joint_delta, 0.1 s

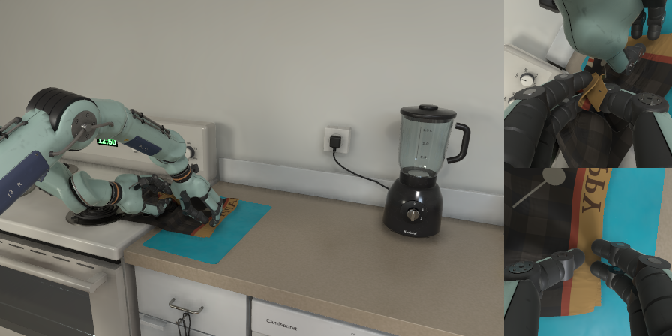R joints -5 53 -13 67 -43 43 89, 843 -325 29, 43 -20 -88, 7 -96 25, 7, tips 0 -16 177, 15 13 178, -15 14 178. L joints -13 70 35 86 55 -67 -10, 789 -207 105, 91 -22 -34, -41 -56 -72, 0, tips 0 10 176, 15 -4 177, -15 -6 178. Torso joints 486. Camera -139 -862 569, 88 35 -32, 38 -93 1

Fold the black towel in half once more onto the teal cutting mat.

R514483493523506503498503t500497501i500500500m500500500 L476511500489513488503500t500477487i500514492m500520490
